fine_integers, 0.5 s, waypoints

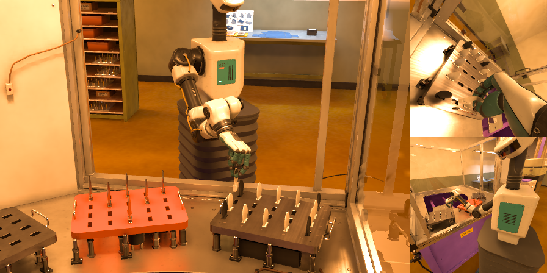R 634 -210 199, 20 -22 -95, 83 56 4, 1, tips 15 37 123, 23 52 125, 6 54 125, -10 43 56, -22 42 51. Base. Camera 1974 -845 879, -87 34 -35, 36 93 0
63431,-20972,19862,13450,25144,-1503,99,1477,3707,12342,2301,5250,12508,629,5364,12459,-995,4320,5570,-2199,4196,5071,0,0,0

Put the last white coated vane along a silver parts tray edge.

63408,-20992,17347,13428,25118,-1480,0,1698,4875,11933,2237,4633,12288,564,4920,12209,-1025,4258,5593,-2164,4196,5063,19,36,1
